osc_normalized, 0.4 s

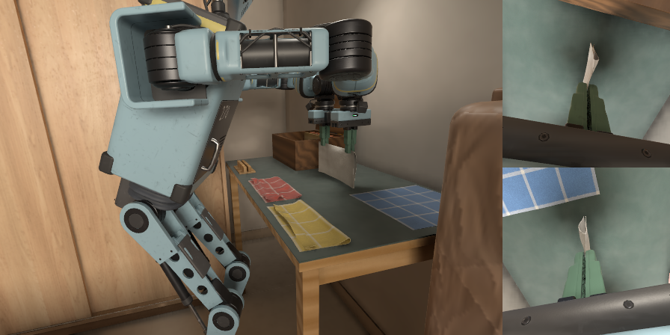R 478 71 907, 1 0 -100, -94 -34 0, 2. L 423 223 907, 0 0 -100, 94 35 0, 2. Base. Camera 270 -787 1073, -12 96 -24, 99 11 -6

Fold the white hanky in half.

[-0.170, -0.063, -0.141, 0.000, 0.000, 0.000, 1.00, -0.164, -0.063, -0.144, 0.000, 0.000, 0.000, 1.00, 0.000, 0.000, 0.000]
